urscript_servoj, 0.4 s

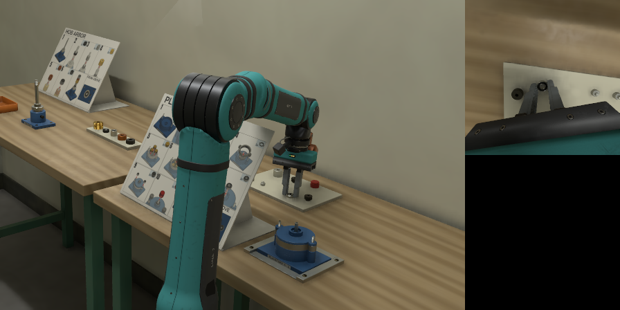R joints 38 2 106 0 77 0, 522 -356 26, -8 6 -99, 61 79 0, 21. Base. Camera -1027 165 696, 92 -21 -33, -20 -98 5
servoj([0.6575, 0.0407, 1.8541, 0.0008, 1.3491, -0.0001])
rq_move(207)
set_base([0.000, 0.000, 0.0000])

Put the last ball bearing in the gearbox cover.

servoj([0.6630, 0.0206, 1.8147, 0.0004, 1.4023, -0.0055])
rq_move(226)
set_base([0.000, 0.000, 0.0004])
